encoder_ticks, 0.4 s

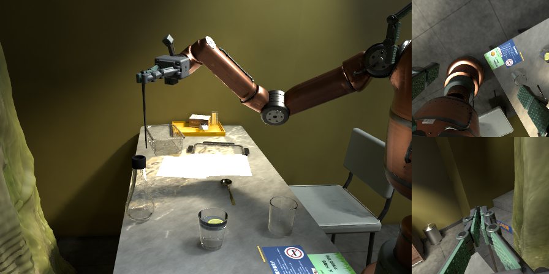R joints 9 55 47 88 94 -62 -40, 586 -726 1184, 97 23 -9, 23 -97 2, 5. L joints 107 26 -49 88 107 -115 92, 505 -75 1271, 0 0 -100, 0 -100 0, 138. Torso joints 418. Camera 1224 -25 1329, -76 -57 -31, -61 79 4
2151,2669,2584,3050,3112,1338,1589,5,3264,2349,1489,3053,3264,740,3092,138,418

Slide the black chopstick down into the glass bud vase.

2179,2656,2595,3002,3127,1352,1545,0,3264,2349,1489,3053,3264,739,3092,138,418
